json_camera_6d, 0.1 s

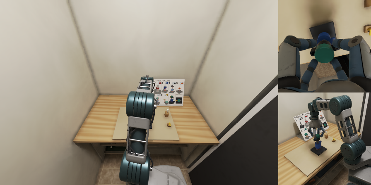R 57 143 755, 0 81 59, 49 51 -70, 62, tips 0 -41 157, 40 0 157, 0 41 157, -40 0 157. Base. Camera 756, 0 -80 -60
{"arm": {"position": [0.057, 0.143, 0.755], "rotation": [0.872, -0.293, 0.392, 0.489, 0.515, -0.704], "gripper": 0.062, "thumb": [0.000, -0.041, 0.157], "index": [0.040, 0.000, 0.157], "middle": [0.000, 0.041, 0.157], "ring": [-0.040, 0.000, 0.157]}, "base": [0.000, 0.000, 0.000]}

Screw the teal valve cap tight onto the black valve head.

{"arm": {"position": [0.056, 0.143, 0.755], "rotation": [0.564, -0.487, 0.668, 0.826, 0.332, -0.455], "gripper": 0.063, "thumb": [0.000, -0.040, 0.157], "index": [0.041, 0.000, 0.157], "middle": [0.000, 0.041, 0.157], "ring": [-0.041, 0.000, 0.157]}, "base": [0.000, 0.000, 0.000]}
